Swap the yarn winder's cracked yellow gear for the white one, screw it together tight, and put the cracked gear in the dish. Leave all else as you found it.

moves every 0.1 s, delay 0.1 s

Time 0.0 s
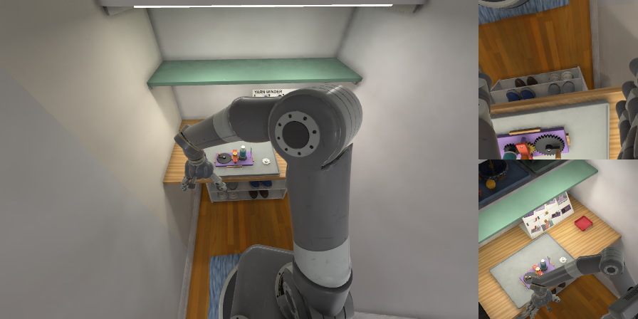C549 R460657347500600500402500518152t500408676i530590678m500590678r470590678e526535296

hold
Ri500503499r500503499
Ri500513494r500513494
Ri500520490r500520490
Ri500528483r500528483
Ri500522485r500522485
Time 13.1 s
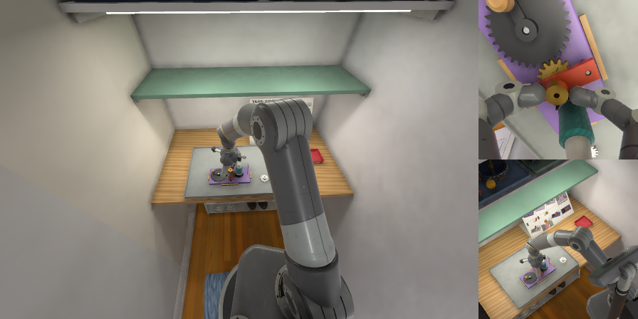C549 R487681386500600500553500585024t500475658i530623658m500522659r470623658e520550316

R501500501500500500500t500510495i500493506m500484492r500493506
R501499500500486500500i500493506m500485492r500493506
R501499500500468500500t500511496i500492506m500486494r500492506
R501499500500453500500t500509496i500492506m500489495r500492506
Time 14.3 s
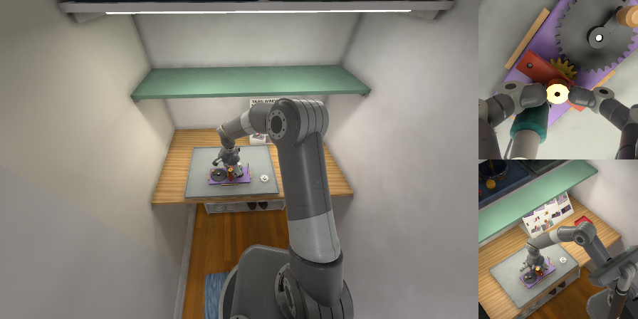C549 R487681386500600500435500576022t500475658i530608670m500521660r470607671e530552320

Rt500495500m500504499r500504497
Ri500507495m500506500r500505496
Rt500498500i500508493m500504500r500513490
R500500500500501500500t500499500i500511491r500512491
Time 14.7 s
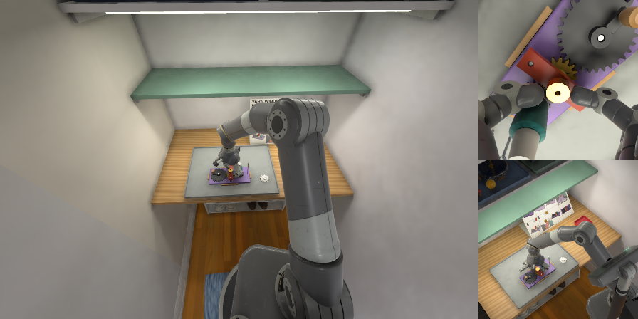C549 R487681386500600500434500575030t500472658i530612668m500525659r470607671e530552320

R500500500500507500500i500508493
R500500500500517500500i500509492r500506496
R500500500500533500500i500505496r500505496
R499500499500547500500i500505496r500505496
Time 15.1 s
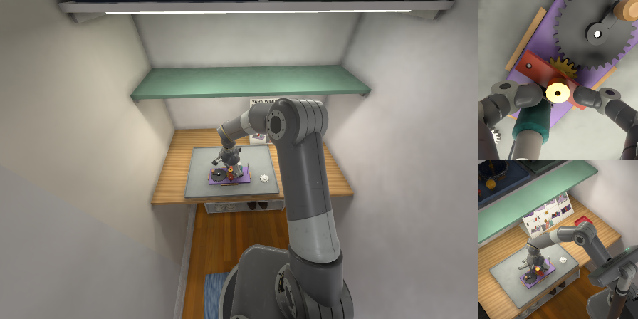C549 R488681386500600500450500586033t500470658i530620661m500527659r470617664e528551319

R499500500500553500500i500505496r500507493
R500500500500554500500t500505500i500502498m500496500
R501499499500554500500
R500499499500550500500t500505500i500501499m500496500
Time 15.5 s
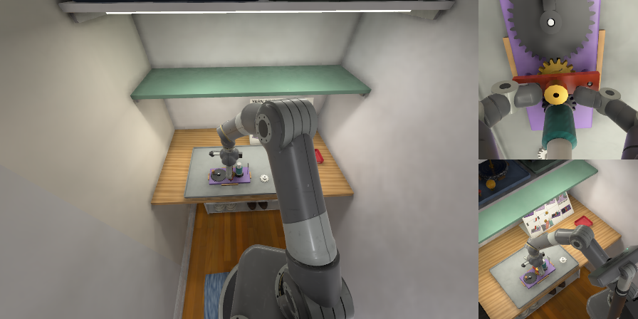C549 R487681386500600500518500598032t500471658i530624658m500526659r470620661e522551317

R500500500500533500500t500500501m500497500
R500500501501514500500t500499499i500499501r500505496
R501500501501498500500t500501498i500495505m500496498r500502498
R500500500500484500500t500504497i500493506m500493496r500497502
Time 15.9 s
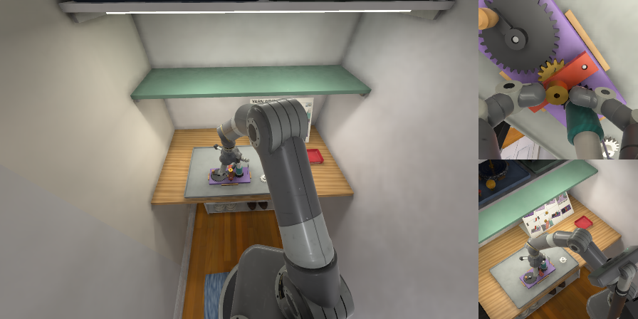C549 R487681386500600500564500577025t500474658i530625657m500522659r470619662e518550315

R500500500500466500500i500492506m500494497r500493506
R500500500500452500500t500506498i500491507m500493497r500493505e518502507
R500499500500447500500t500506499i500494505m500493498r500496503
R501499500500446500500i500497502r500497502
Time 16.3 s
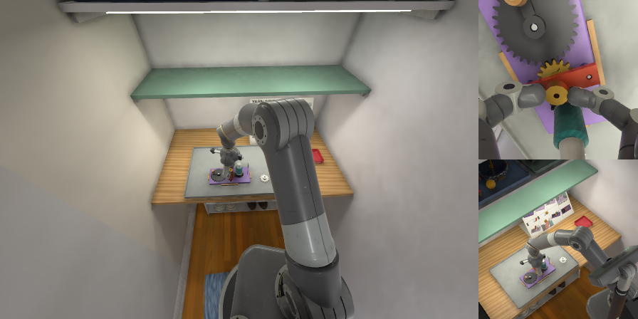C549 R487681386500600500512500599021t500475657i530611668m500520658r470611668e524550318

R501500500500446500500i500498501r500495503
R501500500499450500500t500504499i500499500m500495498r500498501
R502500501499467500500t500501499i500501500m500498499r500501499
R502500501500486500500t500499500m500501500r500504498
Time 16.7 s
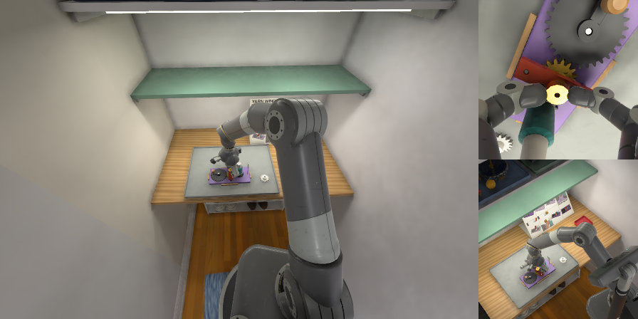C549 R487681386500600500445500584021t500476657i530608670m500520659r470607670e529551320

R501500501500502500500t500497500m500502500
R501500500500516500500t500496500m500503500
R500500499500534500500t500496500m500503499
R499500499500548500500i500503498m500503500r500502498
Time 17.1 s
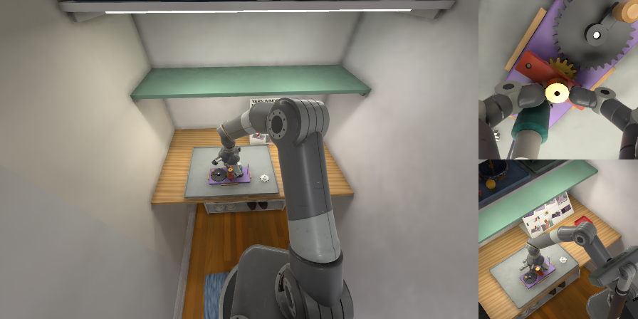C549 R487681386500600500443500582026t500473657i530610669m500522659r470611668e530551320

R499500500500553500500t500499500i500509493m500503500r500508494
R500500500500554500500t500506501i500515488m500497502r500514489
R501500500500554500500t500504500i500511491m500498500r500510492
R500500500500550500500t500505501i500508493m500497501r500506494
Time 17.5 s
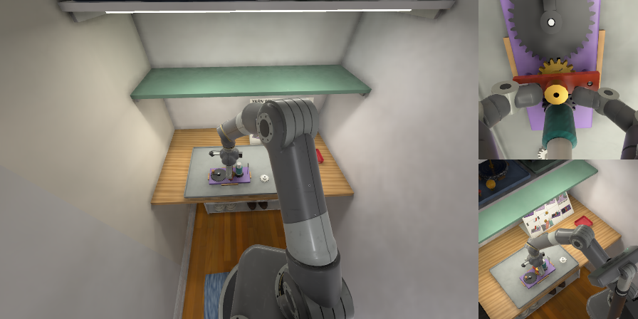C549 R487681386500600500518500598030t500472657i530617663m500525659r470618663e523550317

R500500500500533500500t500501499i500502498m500499499r500503497
R500500501500514500500t500503498i500498502m500496498r500499500
R500500501500498500500t500505497i500493506m500493496r500496503
R500500500500484500500i500493506m500493497r500493505
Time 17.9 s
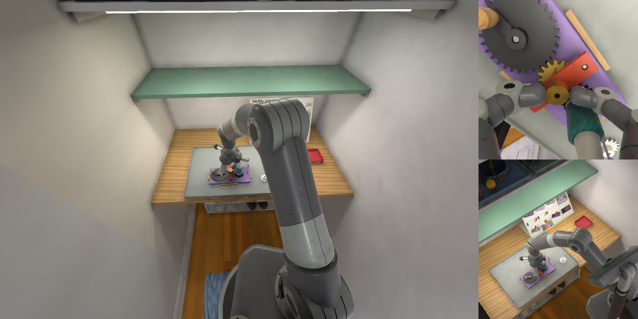C549 R487681386500600500564500577024t500475658i530624658m500522659r470620661e518550315

R501499500500467500500t500506498i500492506m500493498r500494504
R501499500500452500500i500492506r500497502
R501500500500446500500t500506498i500492506m500493498r500499500
R501500500500446500500i500492505
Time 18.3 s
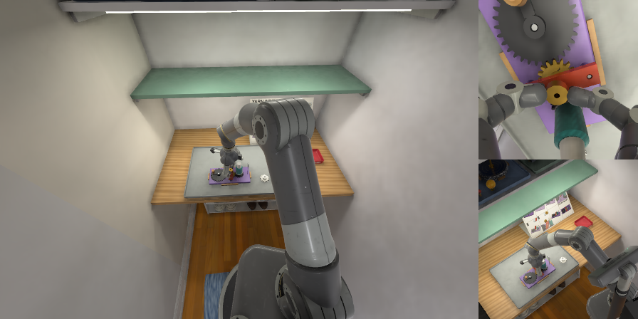C549 R487681386500600500523500597021t500476657i530614665m500520659r470607671e522550317

R501500500500446500500i500492505m500494498
R501500500500450500500t500504499i500497502m500496499r500503498
R501500501500467500500t500501500i500503498m500499500r500503498
R501500501500486500500t500499500i500505497m500501500r500502499
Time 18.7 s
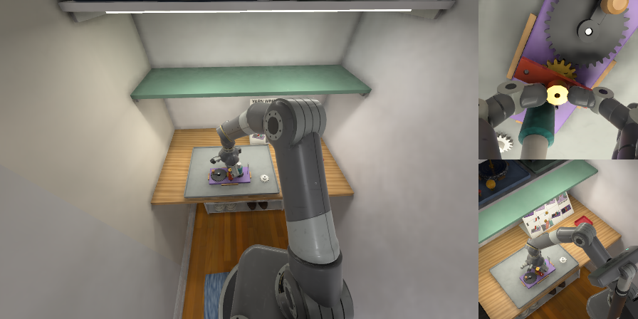C549 R487681386500600500440500580021t500476658i530606671m500520659r470602674e529551320

R501500501499501500500t500497500m500502500
R501500500499515500500t500496500m500503500r500503498
R500500500500534500500t500496500m500504499
R500500499500548500500i500502499r500504498
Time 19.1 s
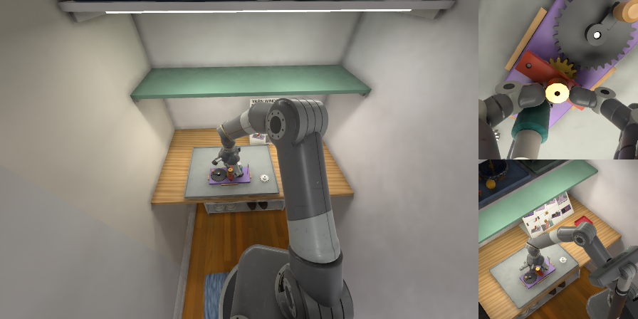C549 R487681386500600500449500586026t500473658i530611668m500523659r470603673e527551319

R500500500500553500500i500507495m500503500r500508495e488497495
R500500500500554500500t500505500i500513489m500497501r500522483
R500500500500554500500t500504499i500510491m500498500r500518486
R499500499501550500500t500505500i500507493m500498501r500513489
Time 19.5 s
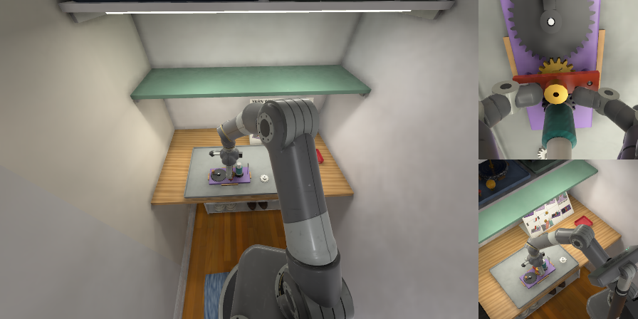C549 R487681386500600500517500598030t500472658i530617663m500525659r470612668e523551317

R500499500501533500500t500501500i500505495m500499500r500507494
R500499500500514500500t500503499i500503498m500496499r500502498
R501500501500499500500t500504498i500498501m500493497r500496503
R501501501500485500500t500505497i500494504m500493496r500491507
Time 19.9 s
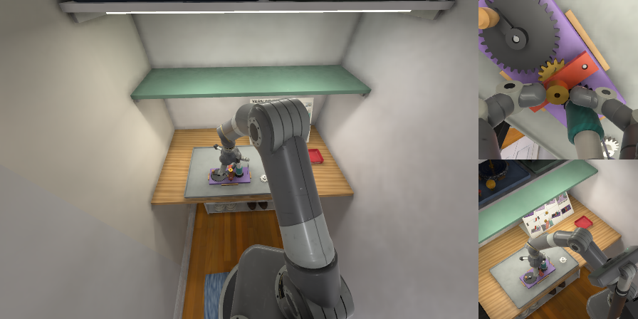C549 R487681386500600500564500577023t500475658i530620662m500522659r470622660e519550315

R500501500500466500500t500506498i500492506m500494498
R501500500500452500500i500492505m500494498r500492506
R501500500500446500500t500506498i500492505r500492505
R501500500500445500500i500492505m500493498r500492505
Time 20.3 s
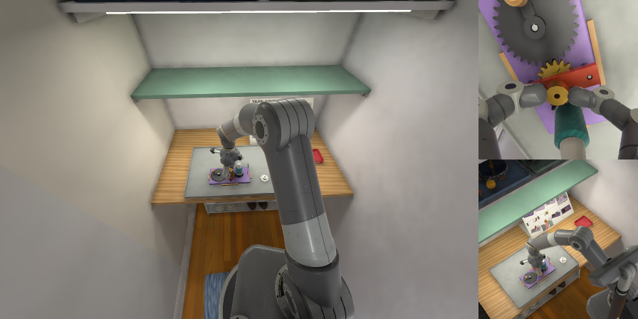C549 R487681386500600500513500599021t500476657i530610668m500520659r470612667e524550318

R501500500499446500500i500492505r500492505
R501500500499450500500t500504498i500495503m500495498r500496503
R501500501500466500500t500501499i500502499m500498499r500501499
R501500501500485500500t500499500i500505497m500501500r500505497
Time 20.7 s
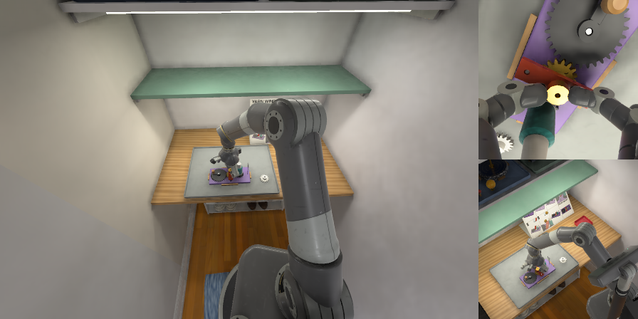C549 R487681386500600500446500584021t500476657i530603673m500520659r470605672e529551320

R501500501500502500500t500497500m500502500
R501500501500516500500t500496500m500503500r500503498
R501500500500533500500m500503500
R499500499500548500500i500503498m500503500r500502499
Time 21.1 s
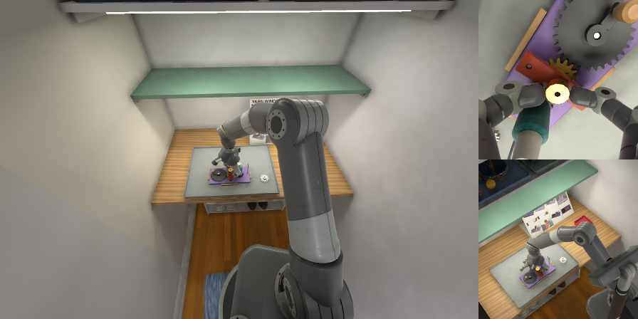C549 R487681386500600500449500586027t500473658i530607670m500523659r470609669e528551319

R499500499500554500500i500510493m500503500r500509494
R500499500500554500500t500505501i500517487m500497501r500515488
R501499500500554500500t500504500i500513490m500497500r500511491
R500500500500550500500t500504501i500508493m500497501r500507493
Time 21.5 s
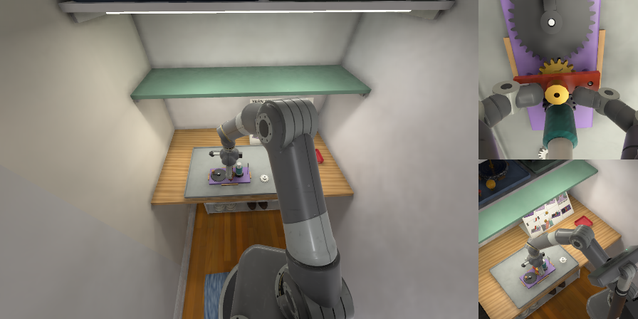C549 R487681386500600500528500596028t500473658i530619661m500524660r470619662e521550316

R500500500500533500500t500501499i500502498m500499499r500505496
R500500500500514500500t500503498i500496503m500496498r500501499
R501500500500498500500t500505497i500493506m500493496r500497503
R500500501500484500500i500492506m500493497r500493506
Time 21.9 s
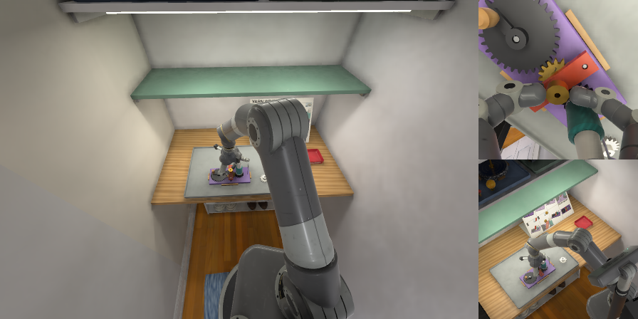C549 R487681386500600500564500577024t500475658i530623658m500522659r470621660e518550315

R500500501500466500500t500506498i500492506m500493498r500492506e514501506
R501500500500452500500t500506498i500492506r500492506
R501500500500447500500i500492505m500493498r500495504
R501500500500446500500i500492505r500498501
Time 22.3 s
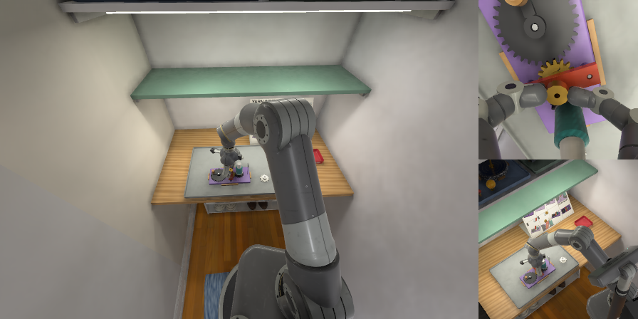C549 R487681386500600500523500597020t500476657i530613666m500520659r470611669e523550317

R501500500500446500500i500492505m500494498
R501500500500450500500t500503499i500496503m500496499
R501500500499466500500t500501500i500502499m500499500
R501500500499484500500t500499500i500505497m500501500
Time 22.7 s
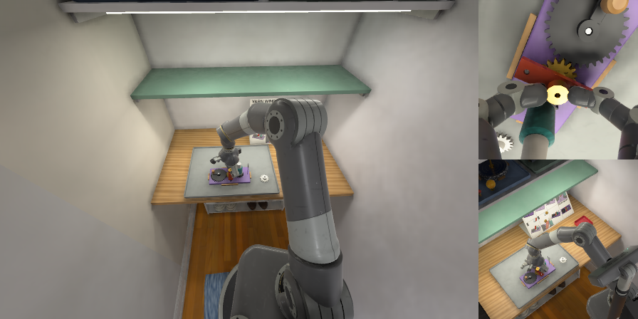C549 R487681386500600501446500584021t500476658i530604671m500520659r470608670e529551320

R501500500500495500500t500497500m500502500r500500501
R501500500500499500500t500496500m500503500
R500500500t500495500m500503499r500500501
Rt500497499m500503499
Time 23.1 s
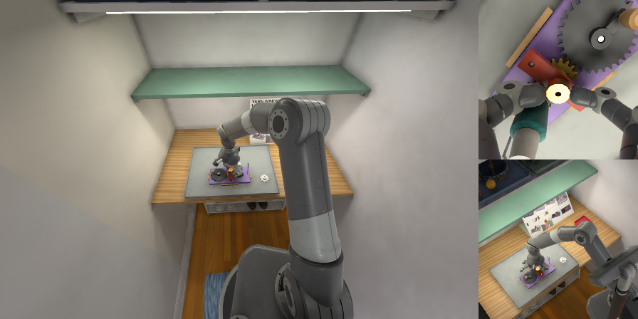C549 R488681386500600500434500575026t500473658i530609669m500523659r470609670e531552320

Rt500498500i500505496m500502500r500506496
R500500499500502500500i500510493m500502501r500512491
R500500500500508500500i500512492r500513490
R500500500500518500500i500509493r500510492
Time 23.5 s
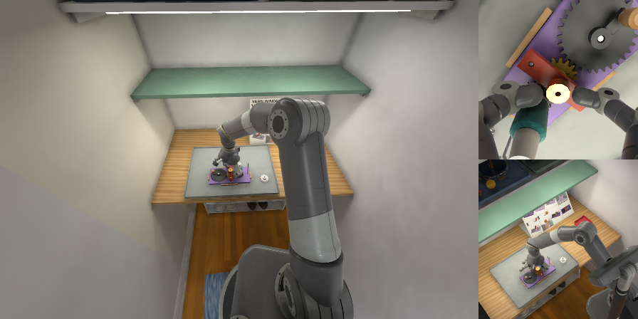C549 R487681386500600500435500576031t500471657i530613666m500525659r470613667e531552320

R500500500500535500500i500506495r500507494
R501500500500548500500
R500499500500553500500i500503498
R500499500500554500500t500506500m500496500r500502498
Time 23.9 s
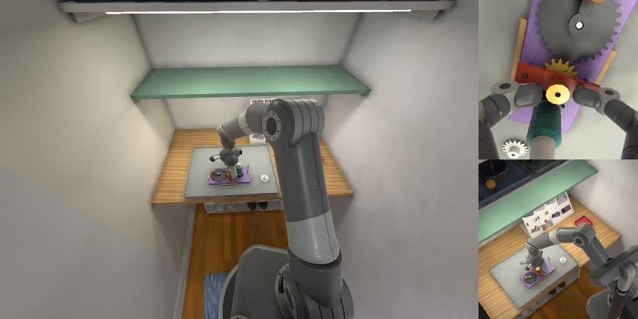C549 R488681386500600500478500598032t500471658i530623658m500526660r470623659e526551319

R500500500501554500500
R500500500501548500500m500496500
R500500500500531500500t500499500m500499500
R500500501500513500500t500500499i500498502m500498499r500501499
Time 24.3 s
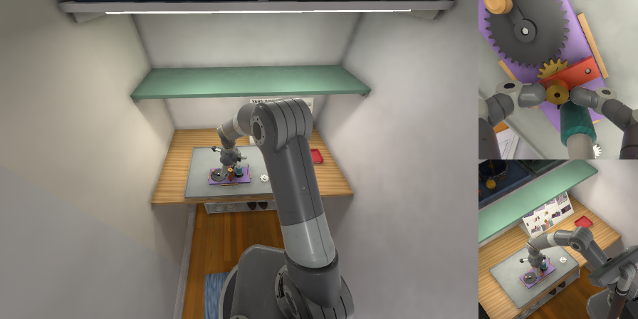C549 R487681386500600500555500584024t500475658i530625657m500523660r470622659e520550316

R501500501500497500500t500502498i500494505m500494497r500497502
R501500500500483500500t500504497i500492507m500493496r500493506
R500500500500465500500t500504498i500492506m500494497r500492506
R500500500500451500500t500506498i500492506m500493498r500494504
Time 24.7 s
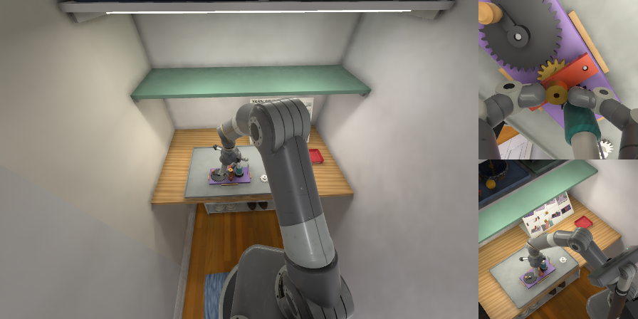C549 R487681386500600500555500584022t500475657i530620661m500520658r470616664e520550316

R501499500500446500500i500492506r500495503
R501499500500446500500t500506498i500492505m500493498r500493504
R501500500500446500500t500506498i500492505r500492505
R501500500500451500500t500504498i500497502m500495498r500496503
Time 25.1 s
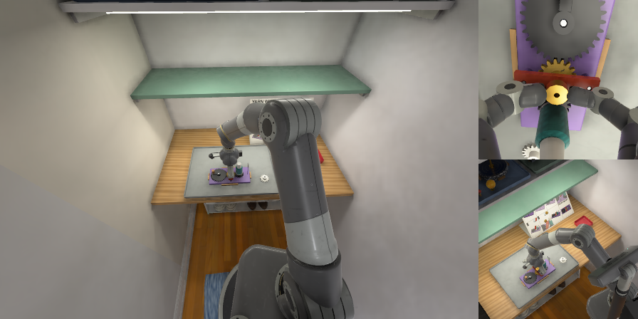C549 R487681386500600500480500598021t500475657i530610668m500520659r470609669e526551318

R501499500500468500500t500501500i500504498m500499500r500503499
R501500500499487500500t500498500i500506496m500501500r500505497
R501500501499503500500t500497500m500502500r500504497
R501500501500518500500t500496500i500501499m500503500
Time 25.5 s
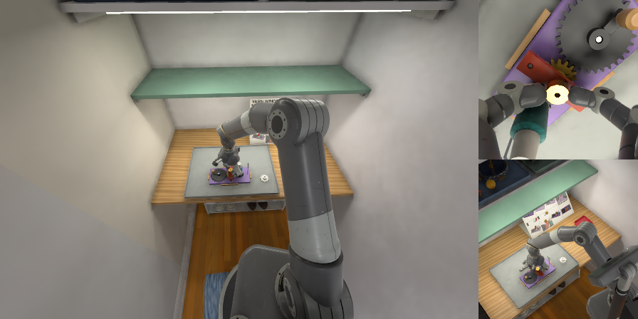C549 R487681386500600500435500576023t500475658i530611668m500521659r470608670e530551320

R501500500500536500500t500496500i500505496m500503500
R500500499500549500500t500498500i500509493m500503500r500503498e489498495
R499499500500553500500i500508494m500503500r500509494
R500499500500554500500t500503500i500516487m500500501r500515489
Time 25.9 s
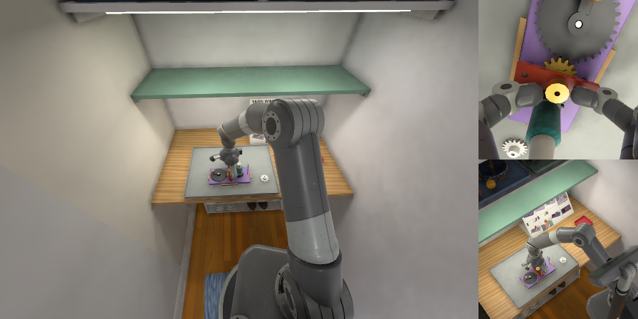C549 R488681386500600500478500598030t500471657i530609670m500524659r470610668e527551319

R499500499500554500500t500505500i500513489m500497500r500510492
R499500499500549500500i500512490m500496501r500507494
R500500500500531500500t500502500i500507494m500498499r500502498
R501500501500512500500t500504499i500502498m500495498r500499501
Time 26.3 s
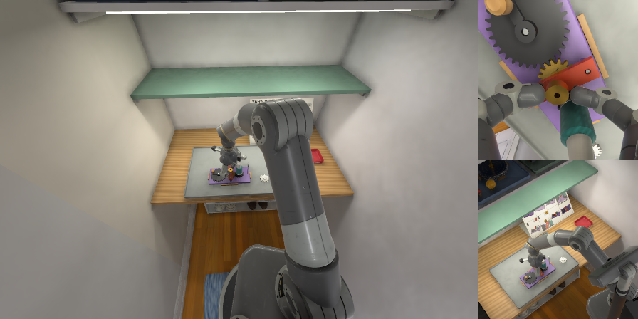C549 R487681386500600500555500584025t500474658i530619662m500523660r470622660e520550316

R501500501500497500500t500505498i500496504m500493496r500494505
R501500500500483500500i500492507r500493506
R501500500501465500500t500507497i500492506m500493497r500492506
R501500500500451500500i500492506r500492506
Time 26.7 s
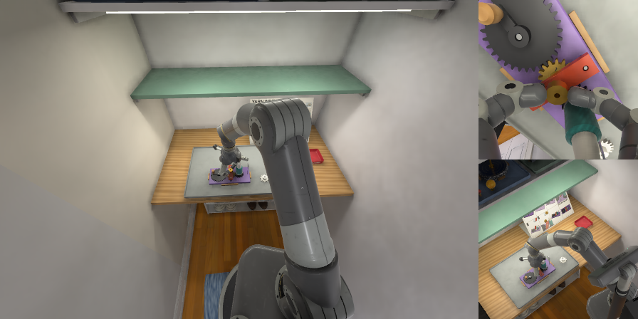C549 R487681386500600500555500584021t500476657i530616664m500520658r470618662e520550316

R501500501500446500500t500506498i500493505r500492505
R501500501500445500500r500492505
R501500500500445500500i500498501m500493498r500493505
R501500501500451500500t500504499m500496499r500497502
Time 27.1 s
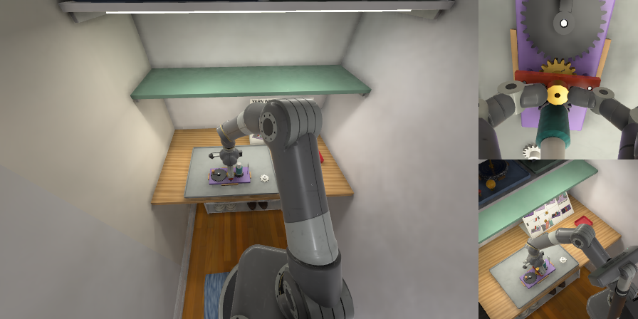C549 R487681386500600500480500598020t500476657i530608670m500520658r470608669e526551318

R501500501500468500500t500501500i500502499m500499500r500502499
R501500501500487500500t500499500m500501500r500505496
R501500501500503500500t500497500m500502500r500508494
R501500501500517500500t500496500m500503499
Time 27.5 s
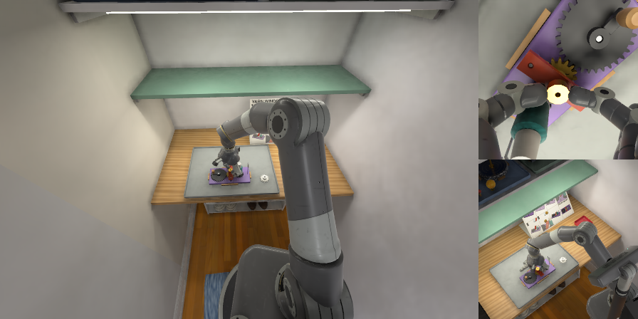C549 R487681386500600500435500576022t500476658i530609669m500521659r470605672e530551320

R500500500500535500500t500496500m500503499
R499500500500549500500i500501500r500507495
R499500500500554500500i500508494m500502501
R500500499500554500500t500505500i500515488m500497502r500518486
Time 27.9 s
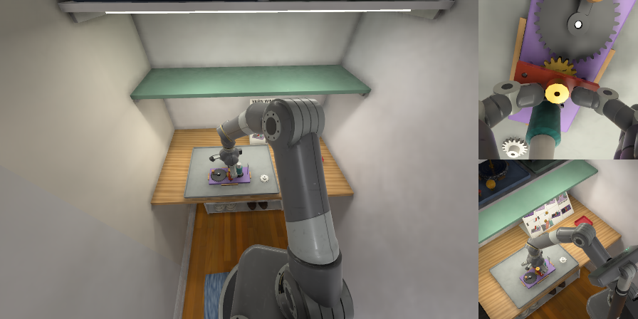C549 R487681386500600500479500598029t500472658i530610669m500524658r470606671e526551318

R500500499500554500500r500517486
R500500499500548500500t500501500m500500501
R500500501500531500500t500501500i500503497m500499499r500507494
R500500501500512500500t500503498i500497502m500496497r500502498
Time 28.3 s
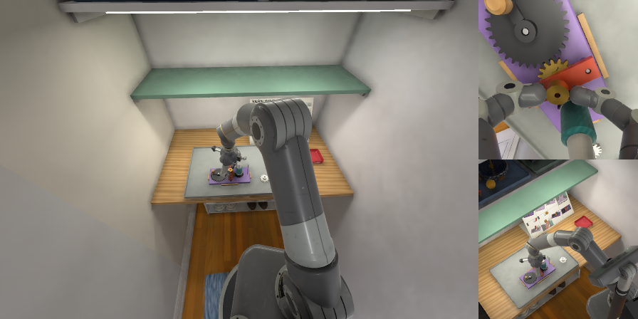C549 R487681386500600500555500584024t500475658i530623658m500523660r470619662e519550316

R501500500500497500500t500506498i500492506m500492496r500497502
R501500500500483500500i500492506m500494497r500493506
R501500500500465500500t500506498i500492506m500494498r500494505e515501506
R501500500500451500500i500492506m500494498r500496503
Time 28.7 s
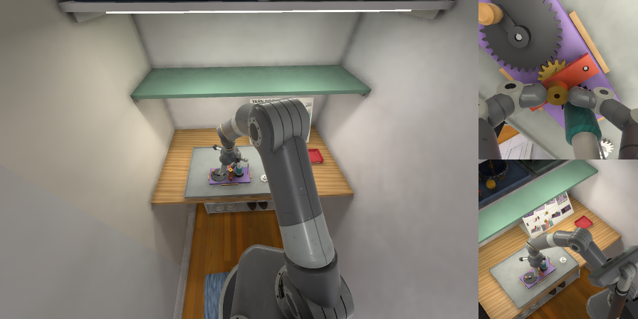C549 R487681386500600500555500584021t500476657i530617663m500520658r470614666e519550316

R501500500500446501500i500492505m500493498r500496503
R501500500500445500500i500492505
R501500500500446500500i500492505m500494498r500498501
R501500500500452500500t500503499i500496502m500496499r500499500
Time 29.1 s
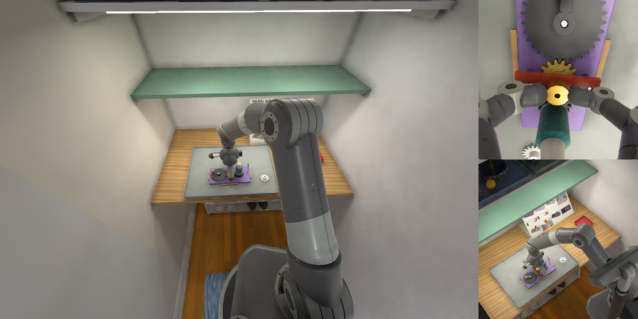C549 R487681386500600500479500598021t500476657i530608669m500520659r470609669e527551319

R501500501500468500500t500501500i500502499m500499500r500501499
R501500501500487500500t500499500i500505497m500501500r500502499
R501500501499503500500t500497500m500502500
R501500501499517500500t500496500m500503500
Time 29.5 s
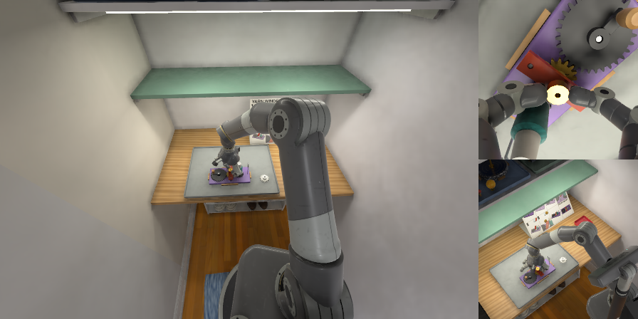C549 R487681386500600500436500577023t500475658i530608670m500522659r470610669e531551320

R500500500500535500500t500496500m500503499
R500500500500549500500i500502499r500501499
R500500499500553500500i500508494m500502500r500508494
R500500500500554500500t500505500i500515488m500497501r500515488
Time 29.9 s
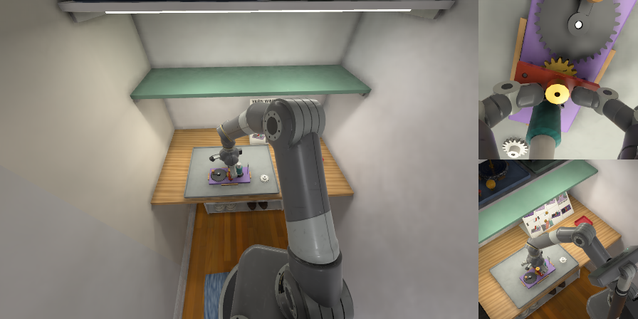C549 R487681386500600500479500598029t500472658i530609669m500524659r470610669e527551319

R500499500501554500500t500504499i500512491m500498500r500514488
R500499500501548500500t500502500i500509493m500500501r500510492
R500500500500531500500m500500501
R500500501500512500500t500502499i500498502m500496499r500499501
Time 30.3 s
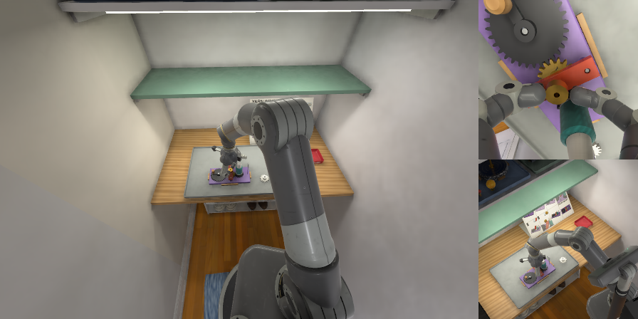C549 R487680386500600500555500583026t500474657i530623658m500523659r470622659e520550316

R500500501500497500500t500505498i500493506m500492497r500493506
R500500500500483500500t500506497m500491496
R501500500500465500500t500507498i500492506m500493497r500492506
R501500500500451500500i500492506m500493497r500492506
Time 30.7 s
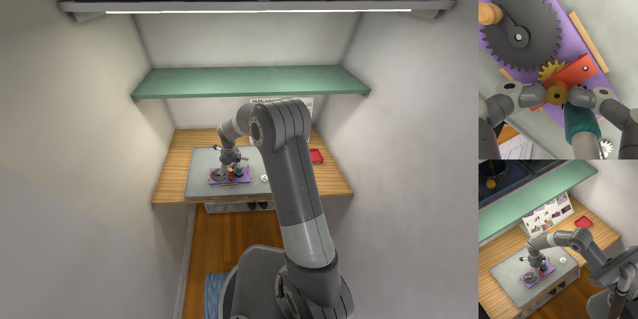C549 R487681386500600500555500584021t500475657i530619662m500520659r470619662e520550316

R501499500500446500500i500492506r500492506
R501500500500445500500i500492505r500492505
R501500500500446500500i500492505m500494498r500492505
R502500501500452500500t500503499i500496502m500496499r500496502
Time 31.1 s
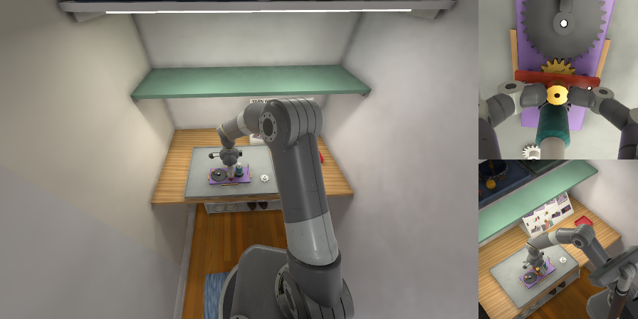C549 R487681386500600500469500595020t500476658i530608669m500520659r470608669e528551319

R502500501500468500500t500501500i500503498m500499500r500503498
R502500501499485500500t500499500i500506497m500501500r500506497
R501500500499495500500t500497500i500505497m500502500
R500500500500499500500t500496500m500503499
